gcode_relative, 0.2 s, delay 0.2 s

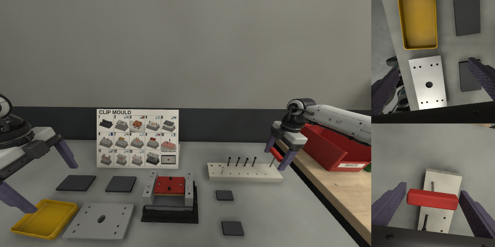R 566 -416 92, 0 0 -100, -100 2 0, 97. L 392 395 177, 0 0 -100, 100 -4 0, 128. Base. Camera 160 -1 527, 86 -1 -51, -1 -100 0

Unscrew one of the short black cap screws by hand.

T1 G91 G1 X-0.8 Y-0.8 Z24.5
T2 G91 G1 X7.2 Y-43.8 Z2.0 A0.1 B-0.1 C-16.9 S82.7
